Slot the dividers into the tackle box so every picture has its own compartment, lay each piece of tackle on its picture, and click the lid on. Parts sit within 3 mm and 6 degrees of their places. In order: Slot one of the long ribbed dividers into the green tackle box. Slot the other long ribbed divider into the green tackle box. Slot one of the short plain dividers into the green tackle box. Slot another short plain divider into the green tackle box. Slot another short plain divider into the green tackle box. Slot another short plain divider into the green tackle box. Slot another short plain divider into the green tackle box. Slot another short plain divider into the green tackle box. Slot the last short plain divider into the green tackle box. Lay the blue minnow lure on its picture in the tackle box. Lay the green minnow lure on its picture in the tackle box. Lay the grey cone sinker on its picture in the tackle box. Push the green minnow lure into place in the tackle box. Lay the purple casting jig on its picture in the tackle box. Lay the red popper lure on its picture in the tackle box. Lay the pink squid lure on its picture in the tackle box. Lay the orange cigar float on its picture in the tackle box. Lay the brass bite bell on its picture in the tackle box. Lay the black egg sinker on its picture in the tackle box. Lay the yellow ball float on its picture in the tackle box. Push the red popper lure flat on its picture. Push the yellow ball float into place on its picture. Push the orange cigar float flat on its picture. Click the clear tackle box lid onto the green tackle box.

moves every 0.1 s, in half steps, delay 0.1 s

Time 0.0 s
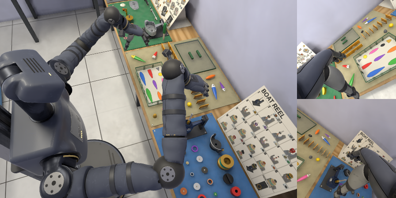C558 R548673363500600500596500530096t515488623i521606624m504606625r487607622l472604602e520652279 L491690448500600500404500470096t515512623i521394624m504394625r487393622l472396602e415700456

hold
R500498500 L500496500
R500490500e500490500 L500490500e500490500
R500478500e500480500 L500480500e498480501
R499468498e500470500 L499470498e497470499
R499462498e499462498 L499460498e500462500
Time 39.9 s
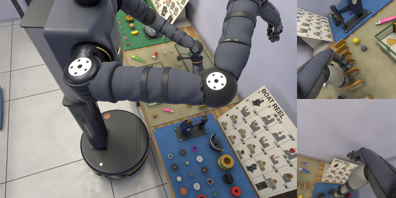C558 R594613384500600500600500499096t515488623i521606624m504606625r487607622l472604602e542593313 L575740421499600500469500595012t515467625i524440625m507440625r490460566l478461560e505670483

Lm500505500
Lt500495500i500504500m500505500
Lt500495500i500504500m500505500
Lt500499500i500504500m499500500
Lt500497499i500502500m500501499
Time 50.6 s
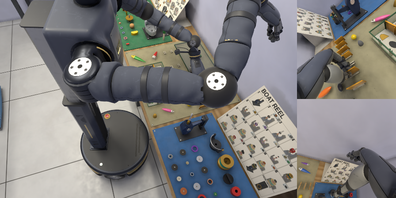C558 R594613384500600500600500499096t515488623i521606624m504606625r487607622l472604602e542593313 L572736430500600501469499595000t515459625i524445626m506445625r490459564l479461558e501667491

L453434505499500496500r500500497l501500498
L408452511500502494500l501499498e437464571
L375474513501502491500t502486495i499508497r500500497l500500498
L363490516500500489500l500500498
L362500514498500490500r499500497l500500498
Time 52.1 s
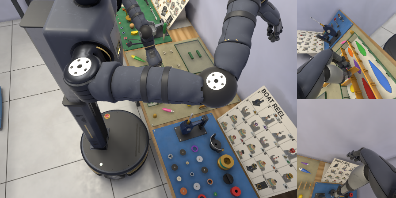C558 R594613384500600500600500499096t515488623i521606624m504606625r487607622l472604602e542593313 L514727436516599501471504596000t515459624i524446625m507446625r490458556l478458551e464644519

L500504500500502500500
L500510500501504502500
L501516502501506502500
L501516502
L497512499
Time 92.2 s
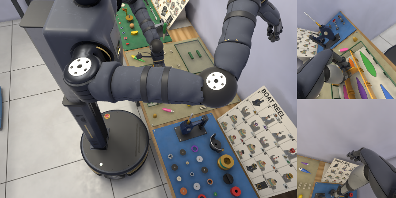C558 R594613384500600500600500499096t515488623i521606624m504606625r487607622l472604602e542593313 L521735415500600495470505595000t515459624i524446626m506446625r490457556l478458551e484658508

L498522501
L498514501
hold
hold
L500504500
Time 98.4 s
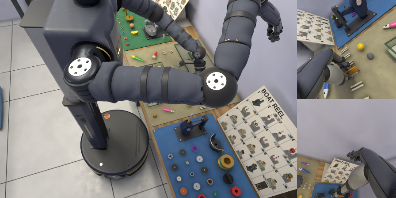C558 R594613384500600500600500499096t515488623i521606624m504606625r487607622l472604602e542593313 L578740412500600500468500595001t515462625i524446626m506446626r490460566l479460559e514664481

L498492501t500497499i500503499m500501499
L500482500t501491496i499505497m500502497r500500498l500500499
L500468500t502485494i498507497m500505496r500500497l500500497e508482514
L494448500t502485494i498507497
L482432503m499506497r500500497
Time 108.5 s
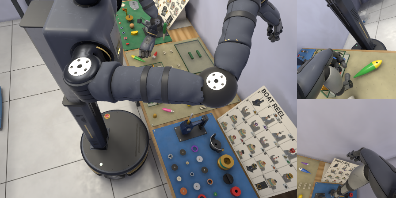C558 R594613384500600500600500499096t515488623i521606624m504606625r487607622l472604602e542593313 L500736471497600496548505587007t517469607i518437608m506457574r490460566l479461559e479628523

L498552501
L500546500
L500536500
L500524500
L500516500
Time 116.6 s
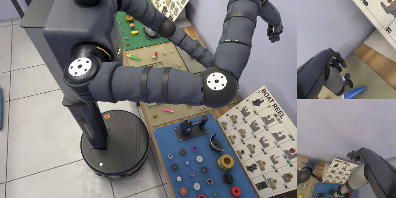C558 R594613384500600500600500499096t515488623i521606624m504606625r487607622l472604602e542593313 L617732405505600500400505496008t518469606i518437607m506457574r490460566l479461560e528662450

L451542501500498500500
L466556500
L482558498
L493550498
L499534498
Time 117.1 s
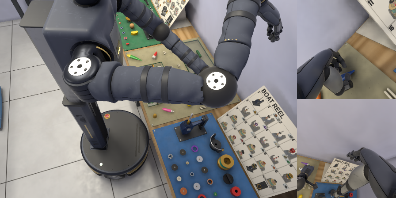C558 R594613384500600500600500499096t515488623i521606624m504606625r487607622l472604602e542593313 L607745405504600500400504495008t518469606i518437607m506457574r490460566l479461560e521669452

L500522500
L498512501
hold
L500500500
hold
Lt500499500
Lt500495500i501504500
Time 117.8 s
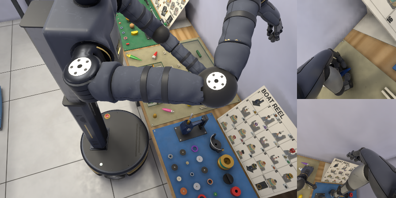C558 R594613384500600500600500499096t515488623i521606624m504606625r487607622l472604602e542593313 L607749405504600500400504495008t518469606i518437607m506457574r490460566l479461560e521670448

hold
Li501504501
Lt500498500i500504500
Li500505500
Lt500504500i500505500
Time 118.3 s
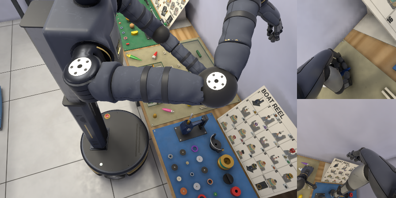C558 R594613384500600500600500499096t515488623i521606624m504606625r487607622l472604602e542593313 L607749405504600500400504495000t518464607i519443608m506457574r490460566l479461560e521670448

Lt500502499i500501499
Lt500498498i500501498m500500498r500499498l500500498
Lt500497499i500501499m500500497r500500497
Lm500500497l500500497
Lm500500497r500500497
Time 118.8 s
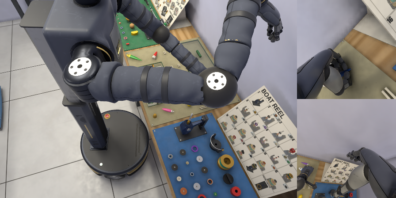C558 R594613384500600500600500499096t515488623i521606624m504606625r487607622l472604602e542593313 L607749405504600500400504495000t518465605i519445607m506457572r490460564l479461558e521670448

Lt500498500m500500497l500499498
Li500502499r500499498
hold
hold
hold
hold
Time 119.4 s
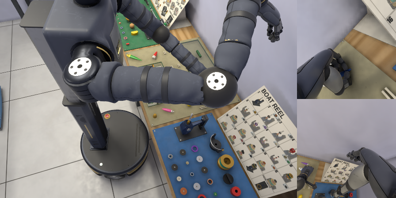C558 R594613384500600500600500499096t515488623i521606624m504606625r487607622l472604602e542593313 L607749405504600500400504495000t518464606i519445608m506457569r490459561l478460555e521670448

Lt500498499l501500499
hold
hold
Lt500499500
Lt500501500i500501500l500500501
Lt500502500i500498500
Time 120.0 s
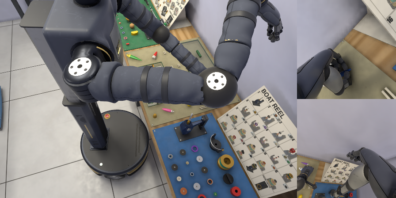C558 R594613384500600500600500499096t515488623i521606624m504606625r487607622l472604602e542593313 L607749405504600500400504495000t518464606i519445608m506457568r490459561l479460555e521670448

Lt500503500i500497500
hold
Lt500501500i499496500m500500502r500500502l500500501
Ll500500502
Lm500499503r500501503l500501503
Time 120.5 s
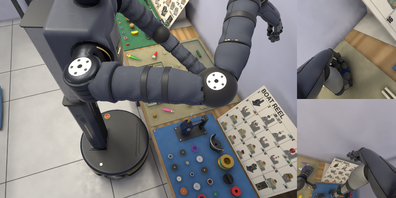C558 R594613384500600500600500499096t515488623i521606624m504606625r487607622l472604602e542593313 L607749405504600500400504495003t517467606i518441608m506457569r490459562l479460556e521670448

Lm500500502r500501503
Lm500500502r500500502
Lt500500501m500500502r500500502l500500501
Lt500496501i501505500m500500503
Lm500500502
Lt500496500i501505500
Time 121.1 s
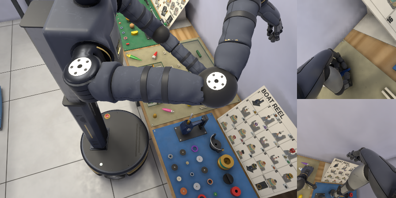C558 R594613384500600500600500499096t515488623i521606624m504606625r487607622l472604602e542593313 L607749405504600500400504495000t517464607i519442608m506457574r490460566l478461559e521670448

Lt500501500i500501500
Lt500500498i500502498m500500499r500500499
Lt501497497i501504497m500500497r500500497l501500497
hold
Lm500500497r500500497
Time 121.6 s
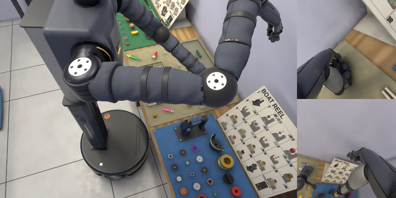C558 R594613384500600500600500499096t515488623i521606624m504606625r487607622l472604602e542593313 L607749405504600500400504495000t518464605i519445607m506457572r490460564l479461558e521670448

Lt500497499i500503499m500500497r500500497l501499498
Lm500500497l501499498
Li500504499m500500497r500500497l500500498
Lt500497499m500500497r500500497l500500498
Lm500500497l500500498
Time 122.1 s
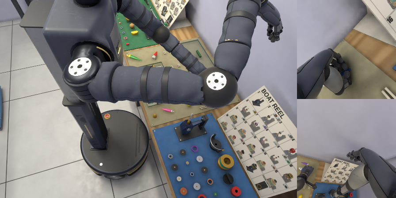C558 R594613384500600500600500499096t515488623i521606624m504606625r487607622l472604602e542593313 L607749405504600500400504495000t518463605i519445608m506456568r491460560l479460554e521670448

Lt501496499i501504498m500500497r499499498l500499498
Lm500500497r499499498l500499498
L500498500i501505497m500499498
L500494500
L500488500m500499499r500498499l500499499
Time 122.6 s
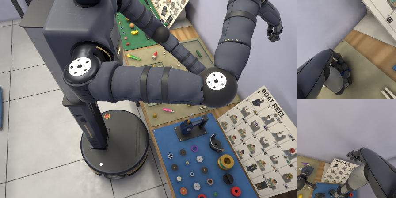C558 R594613384500600500600500499096t515488623i521606624m504606625r487607622l472604602e542593313 L607749405504600500400504495000t518463606i519445608m507456564r490459557l479459552e521670448

L500482500e505492513
L498478501e506492517
L498474501e505494518
L500478500e502498512
hold
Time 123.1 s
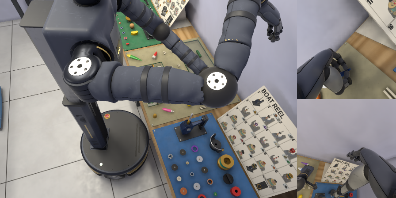C558 R594613384500600500600500499096t515488623i521606624m504606625r487607622l472604602e542593313 L607743405505600500400505495000t518463606i519445608m507455563r490458556l478458551e521669453

L500498500501500502500
hold
hold
L500484500
L498466501
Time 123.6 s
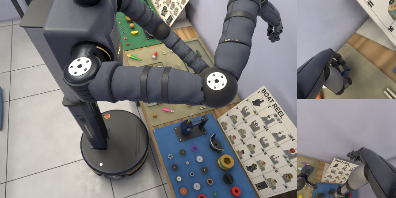C558 R594613384500600500600500499096t515488623i521606624m504606625r487607622l472604602e542593313 L607743405504600500400504495000t518463606i519445608m507455563r490458556l478458551e522668452

L491446504
L472436506497498499500
L437444515496494500500
L402462524494492500500e448518584
L381478530494492500500e436518584
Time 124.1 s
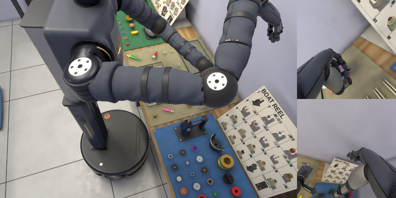C558 R594613384500600500600500499096t515488623i521606624m504606625r487607622l472604602e542593313 L598729407505600498400504492000t518463606i519445608m507455563r490458556l478458551e518669464

L377486530494492500500e430518576
L377492530494490500500e427514568
L378496527494490500500t499497499i501506496
L378500527494492500500
L377500530492492501500
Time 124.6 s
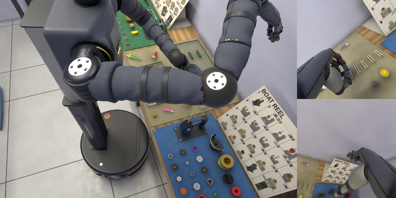C558 R594613384500600500600500499096t515488623i521606624m504606625r487607622l472604602e542593313 L566725415506600492401505484000t518463606i519445608m507455563r490458556l478458551e499673483

L377502530492492501500e422492553
L377502530494492500500e425486550
L378504529494492500500e423484546
L378504527494490500500e422480542
L378504527494490500500e423474540
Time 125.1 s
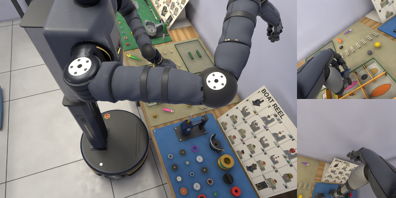C558 R594613384500600500600500499096t515488623i521606624m504606625r487607622l472604602e542593313 L533725423508599486403504476000t517463606i519445608m507455563r490458556l478458551e478671498

L380504528495492498500e426468537
L396502525495494498500e437468532
L415502519496494500500e453474522
L441502514
L462502508498498501500
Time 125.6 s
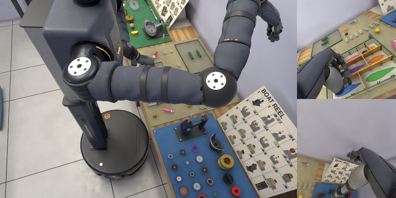C558 R594613384500600500600500499096t515488623i521606624m504606625r487607622l472604602e542593313 L506726429510598482405504469000t517463606i519445608m507455563r490458556l478458551e460663507

L482502505
hold
L500500500
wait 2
L500508500490500495500
L500516500477500491500
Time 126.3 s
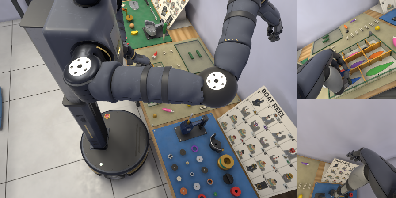C558 R594613384500600500600500499096t515488623i521606624m504606625r487607622l472604602e542593313 L502726429511597480405504468000t517463606i519445608m507455563r490458556l478458551e457661508

L499528503471500492500
L499536503469500492500
L499540503481502494500
L498538501
L497532499498500501500
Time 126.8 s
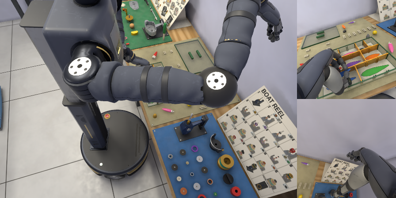C558 R594613384500600500600500499096t515488623i521606624m504606625r487607622l472604602e542593313 L503733429517591461405504468000t517463606i519445608m507455563r490458556l478458551e456657511

L499526498
L500518500
L501510502
L500504500
hold
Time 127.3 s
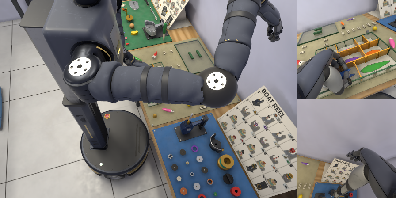C558 R594613384500600500600500499096t515488623i521606624m504606625r487607622l472604602e542593313 L502740429516590460405503468000t517463606i519445608m507455563r490458556l478458551e455659509

hold
Lt500498500i501505497
Lt500499500i500502499
Lt500501500i500499500
Lt500502500i500498500
Lt500504500i500496500
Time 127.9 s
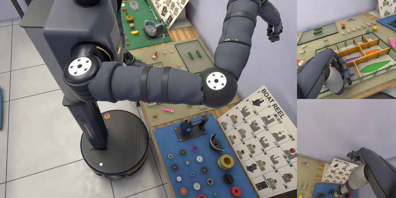C558 R594613384500600500600500499096t515488623i521606624m504606625r487607622l472604602e542593313 L502740429516590460405503468000t517464606i519444608m507455563r490458556l478458551e455659509

Lt500504500
hold
Lt500503501
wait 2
L500500500t499502501
L500490500500504500500t499502501
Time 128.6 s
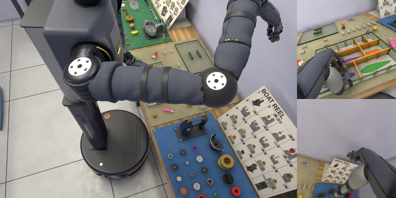C558 R594613384500600500600500499096t515488623i521606624m504606625r487607622l472604602e542593313 L502740429516590460405503468004t518467606i519441608m507455563r490458556l478458551e455659509

L501478502501510502500
L501470508505526507500t500499500i499498500m500501503r500501502l500501502
L502472516507542512500t500498500m500501507r500501504l500501503
L502476529510558515500m500502507r500503505l501502506
L500480539513568517500m500501507r500501506l500501504
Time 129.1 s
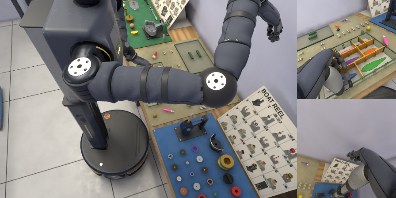C558 R594613384500600500600500499096t515488623i521606624m504606625r487607622l472604602e542593313 L502735431504592461401499486005t517468607i518439608m507456566r490458558l478459552e460651515

L497484544514570514500m500500505l500500503
L495488544512570510500r500499503l500500502
L495492543513566506500r500500502
L496494540513562501500m500499501r500500502
L495496538513558499500l500500501
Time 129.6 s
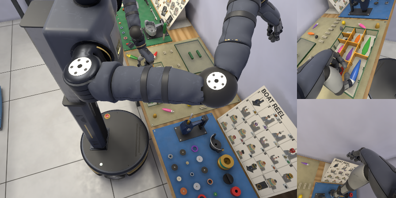C558 R594613384500600500600500499096t515488623i521606624m504606625r487607622l472604602e542593313 L500731442475595480412486545004t517467607i518439608m507457573r490459564l478460558e471632523

L493496537509558496500
L490498536506558493500e522470502
L490500536505556492500e520474501
L493500537503552490500l501501501e511476502
L490500536501552491500
